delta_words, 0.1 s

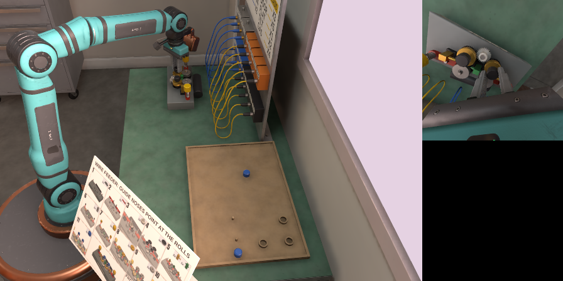R -131 917 1351, 0 100 0, -71 0 71, 25. Base. Camera 1018, 1 71 70, 100 -2 0

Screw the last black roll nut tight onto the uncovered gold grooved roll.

R right 0 cw 32 close 25 B500500500
